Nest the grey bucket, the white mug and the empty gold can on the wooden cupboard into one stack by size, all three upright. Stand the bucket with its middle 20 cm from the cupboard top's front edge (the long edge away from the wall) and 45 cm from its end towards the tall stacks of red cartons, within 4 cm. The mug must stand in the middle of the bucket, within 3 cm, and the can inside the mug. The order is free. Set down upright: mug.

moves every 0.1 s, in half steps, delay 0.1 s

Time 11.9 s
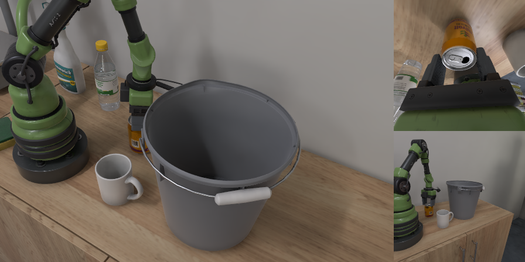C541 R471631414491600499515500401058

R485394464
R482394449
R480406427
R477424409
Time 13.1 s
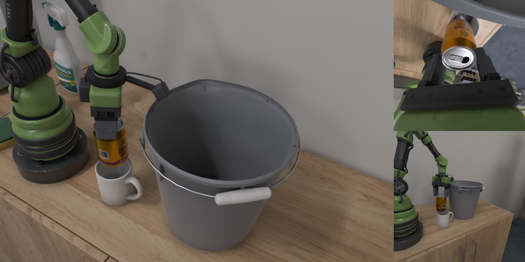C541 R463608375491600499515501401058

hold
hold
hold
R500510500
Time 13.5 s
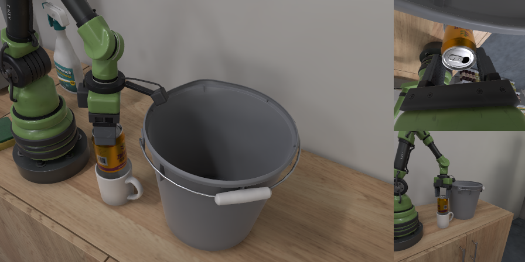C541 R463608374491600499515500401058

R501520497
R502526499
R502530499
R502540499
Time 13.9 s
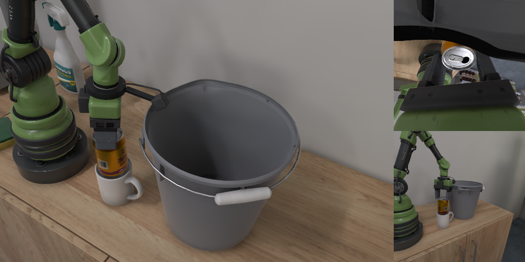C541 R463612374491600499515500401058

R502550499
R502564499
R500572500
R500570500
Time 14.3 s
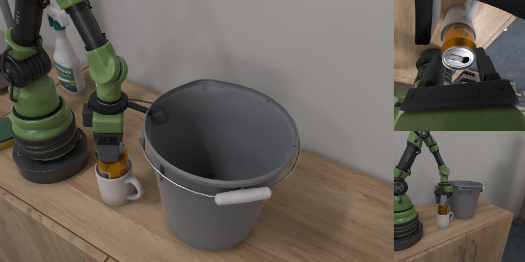C541 R463623373490600499515500401058

R498560501
R498546501
R498532501
R500518500
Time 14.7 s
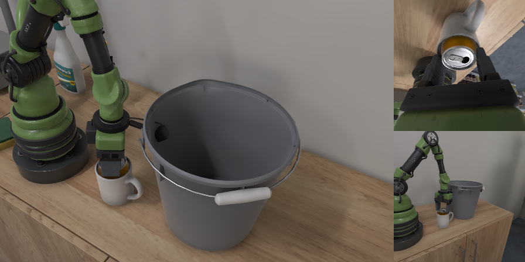C541 R463632373491600499515500401058

R500508500502500499536
hold
hold
hold
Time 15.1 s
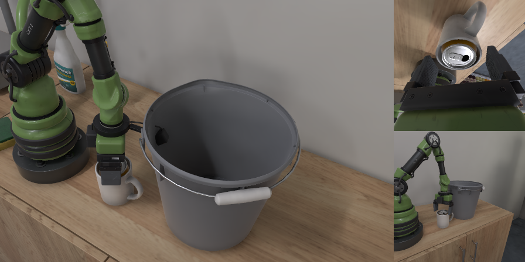C541 R463633373491600499515501401094

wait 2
R500512500498500501500
R499524498
R499534498
R499538498
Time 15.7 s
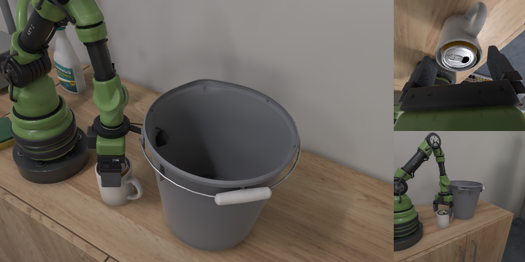C541 R463635373491600499515500401094

R502536499498502501500
R502530499
R500518500
R500510500
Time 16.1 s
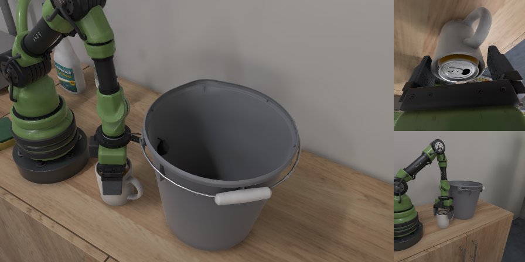C541 R463641373490599498514500401094

hold
R500500500500500500492
hold
hold
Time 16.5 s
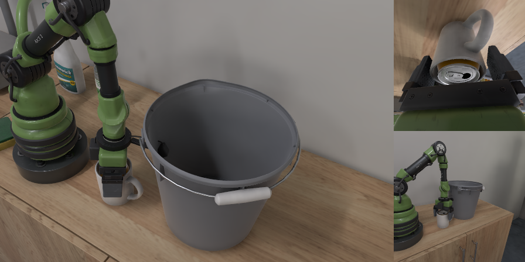C541 R463642373490599498514500401086

hold
R500500500500500500485
hold
hold
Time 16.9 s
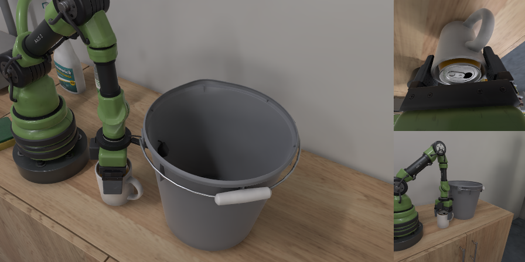C541 R463642373490599498514500401079

hold
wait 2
R496480498
R491454497
R485420496
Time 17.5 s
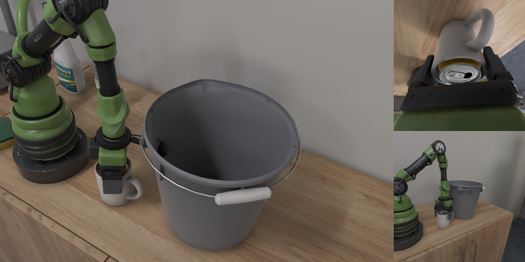C541 R462639373490599498514500401079

R482392498
R482374498
R481368496
R483366497
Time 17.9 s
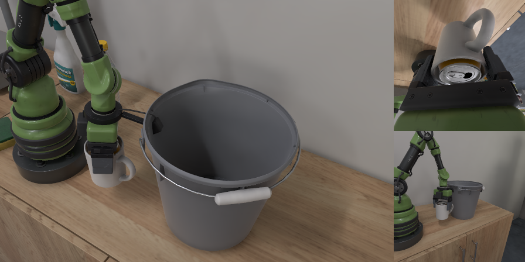C541 R459619372490600498514500401079

R487364495
R494362492
R505362487
R522366483
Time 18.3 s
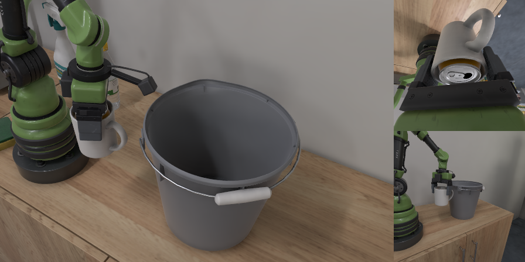C541 R458595371490600498515500401079

R541374479
R565388482
R586404488
R608428492
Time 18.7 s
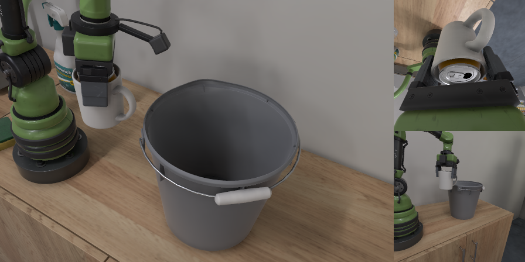C541 R467575368490599499515500401079

R622452495
R627478499
R620494499
R599504500
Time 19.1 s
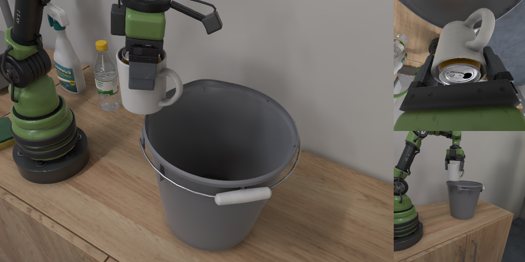C541 R488569368489599499515500401079

R575508500
R546506500
hold
hold
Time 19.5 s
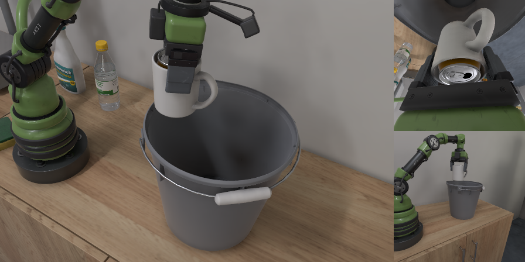C541 R498570368490599498514500401079

R502500499
hold
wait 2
R511516498
R523536494
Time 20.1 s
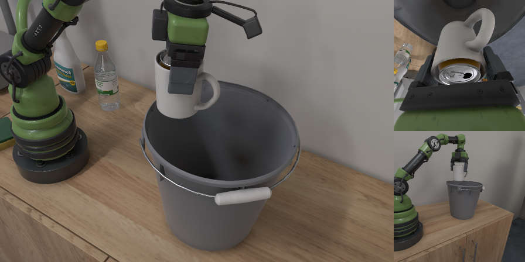C541 R498571368490599498514500401079

R536562493
R545582491
R549596491
R549606491
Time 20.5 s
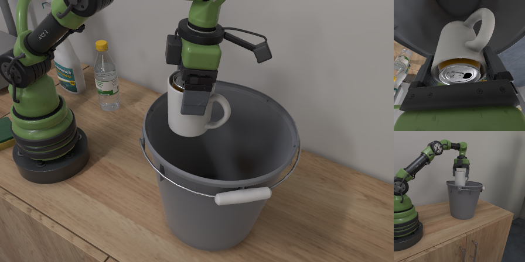C541 R505584366490599498514500401079

R544614490
R540620492
R534622494
R530624494
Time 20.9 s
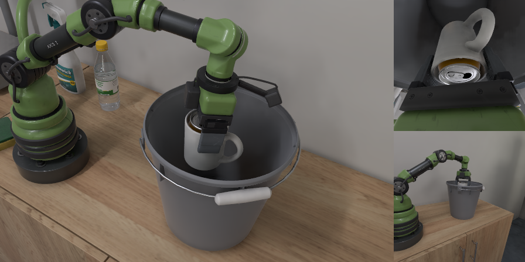C541 R513604365490599498514500401079

R524624496
R518624498
R512618499
R507608500
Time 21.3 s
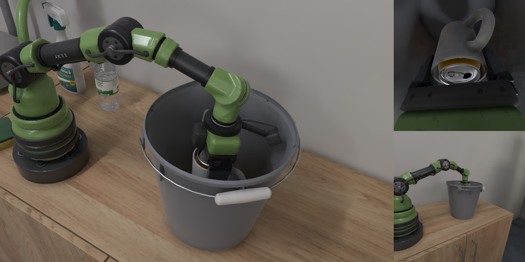C541 R516626364490599498514500401079

R504586502
R499564503
R499544503
R498530501
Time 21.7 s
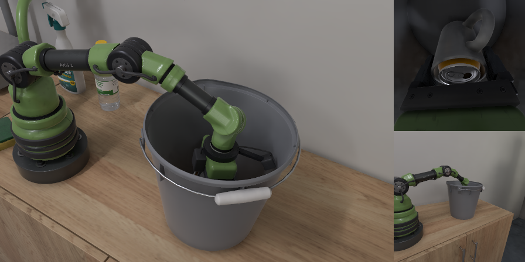C541 R516639364490599498514500401079

R498518501
R500506500
hold
hold
hold
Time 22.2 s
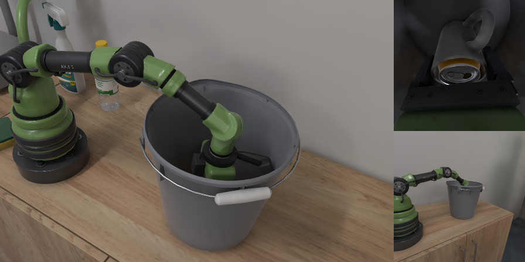C541 R516641364490599498514500401079

R500498500
hold
hold
hold
R500500500500500500515
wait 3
R500494500
R500476500
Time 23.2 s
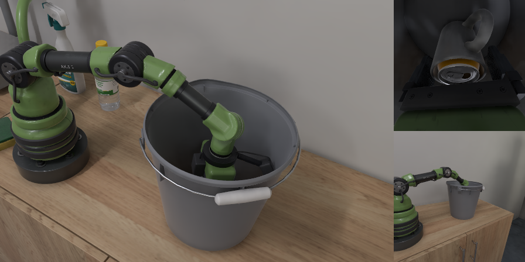C541 R516641364490599498514499401094

R502450499
R502418499
R497392499
R488376503
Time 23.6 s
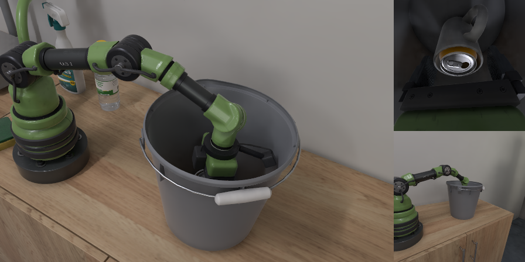C541 R516631364490599498514499401094

R480372506
R471372510501500497500
R466372514
R458374516502500496500
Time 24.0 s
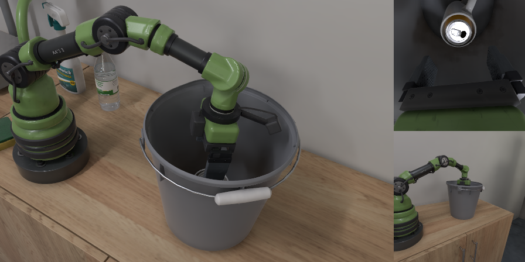C541 R513609365491600498514499401094

R455378519502500496500
R449386520501500494500
R449398520501500494500
R456420517501500494500
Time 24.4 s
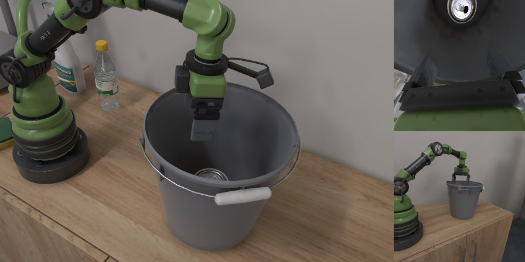C541 R505588369495600499515499401094

R469446511
R482472505
hold
R497498499500500500500
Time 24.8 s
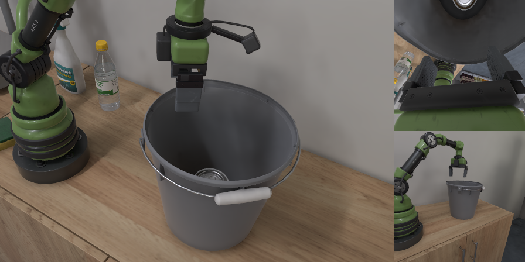C541 R500579371497600499514500401094

R500500500
hold
hold
hold
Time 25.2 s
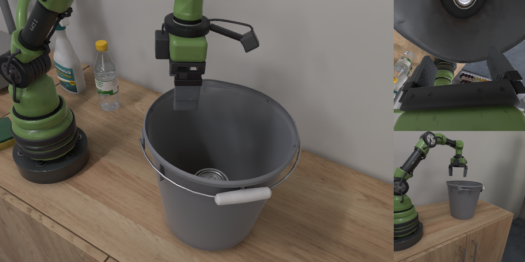C541 R500579371497600499514499401094

hold
hold
hold
hold
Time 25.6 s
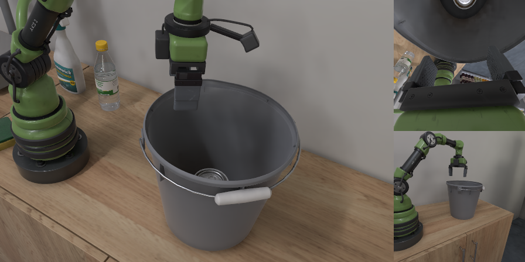C541 R500579371497600499514499401094

done
